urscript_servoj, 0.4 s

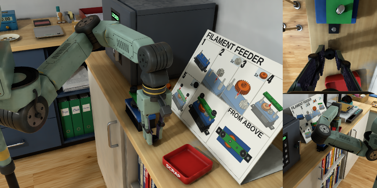R joints -48 110 74 123 65 92 8, 579 -120 894, 0 0 -100, 100 6 0, 24. Torso joints 559. Base. Camera 343 -724 1405, 27 82 -50, 95 -31 0
servoj([-0.8336, 1.9223, 1.2833, 2.1457, 1.1270, 1.6081, 0.1380])
rq_move(205)
set_torso([0.559])
set_base([0.000, 0.000, 0.0000])

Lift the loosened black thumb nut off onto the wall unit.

servoj([-0.8335, 1.9176, 1.2926, 2.1520, 1.1359, 1.6012, 0.1357])
rq_move(255)
